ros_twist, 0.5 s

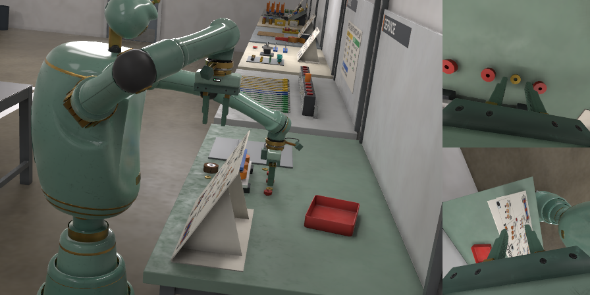R 384 -237 378, 0 0 -100, -100 4 0, 36. L 563 317 35, 0 1 -100, -1 -100 -1, 38. Base. Camera 490 -1731 769, -5 95 -30, 99 8 9

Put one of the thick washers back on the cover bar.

right_twist: {linear: {x: 0.000, y: 0.000, z: 0.000}, angular: {x: 0.00, y: 0.00, z: 0.00}}
right_gripper: {position: 0.036}
left_twist: {linear: {x: -0.002, y: 0.002, z: -0.046}, angular: {x: -0.01, y: 0.00, z: 0.00}}
left_gripper: {position: 0.038}
cmd_vel: {linear: {x: 0.000, y: 0.000}, angular: {z: 0.000}}
